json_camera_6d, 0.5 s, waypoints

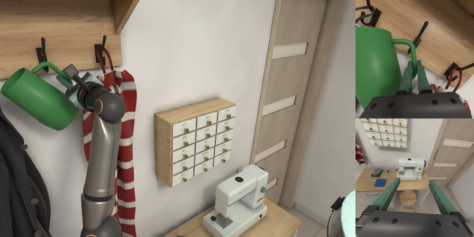R 648 271 735, -43 7 90, 88 -21 43, 80. L -312 -116 659, -72 -41 57, 60 -77 21, 11. Camera 1846, 2 -92 -40
{"right": {"position": [0.648, 0.271, 0.735], "rotation": [-0.222, -0.975, -0.031, 0.877, -0.213, 0.431], "gripper": 0.080}, "left": {"position": [-0.312, -0.116, 0.659], "rotation": [-0.348, -0.496, -0.795, 0.605, -0.767, 0.214], "gripper": 0.011}}

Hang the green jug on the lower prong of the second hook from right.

{"right": {"position": [0.648, 0.271, 0.735], "rotation": [-0.220, -0.975, -0.030, 0.877, -0.211, 0.432], "gripper": 0.080}, "left": {"position": [-0.325, -0.138, 0.675], "rotation": [-0.377, -0.504, -0.777, 0.531, -0.805, 0.264], "gripper": 0.000}}
